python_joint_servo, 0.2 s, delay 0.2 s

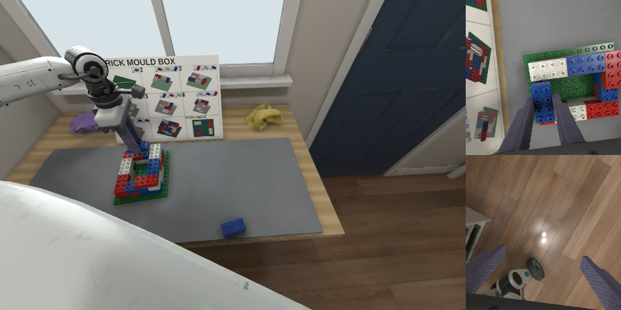R joints 88 108 -91 120 -91 87 -123, 271 -500 121, 0 0 -100, -71 -71 0, 128. L joints 70 84 -75 104 -93 85 -38, 387 468 94, 0 0 -100, -84 -54 0, 30. Torso joints 346. Base. Head 22 51. Camera 141 29 530, 58 24 -78, 38 -93 0
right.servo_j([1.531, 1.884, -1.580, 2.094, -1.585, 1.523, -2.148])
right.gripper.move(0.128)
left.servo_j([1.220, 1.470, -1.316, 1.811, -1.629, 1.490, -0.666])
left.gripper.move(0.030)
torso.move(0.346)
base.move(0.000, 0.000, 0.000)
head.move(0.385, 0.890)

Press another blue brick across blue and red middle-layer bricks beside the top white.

left.servo_j([1.190, 1.457, -1.333, 1.811, -1.649, 1.445, -0.651])
left.gripper.move(0.000)
head.move(0.383, 0.890)
